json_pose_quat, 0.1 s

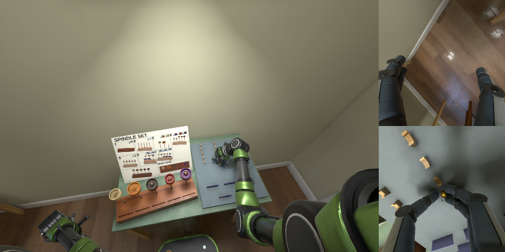R 531 -272 835, 0 0 -100, -43 -90 0, 9, tips 0 -14 145, 12 12 147, -12 12 147. L 322 558 741, 30 29 -91, -71 -57 -42, 126, tips 0 75 145, 12 -74 147, -12 -74 147. Base. Head -9 49. Camera 110 -11 1716, 65 -10 -75, -15 -99 0
{"right": {"position": [0.531, -0.272, 0.835], "rotation": [0.001, 0.975, -0.222, 0.001], "gripper": 0.009, "thumb": [0.000, -0.014, 0.145], "index": [0.012, 0.012, 0.147], "middle": [-0.012, 0.012, 0.147]}, "left": {"position": [0.322, 0.558, 0.741], "rotation": [0.200, -0.883, 0.417, -0.075], "gripper": 0.126, "thumb": [0.000, 0.075, 0.145], "index": [0.012, -0.074, 0.147], "middle": [-0.012, -0.074, 0.147]}, "base": [0.000, 0.000, 0.000], "head": [-0.152, 0.850]}

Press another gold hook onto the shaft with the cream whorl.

{"right": {"position": [0.530, -0.272, 0.834], "gripper": 0.001, "thumb": [0.000, -0.009, 0.145], "index": [0.012, 0.007, 0.147], "middle": [-0.012, 0.007, 0.147]}}
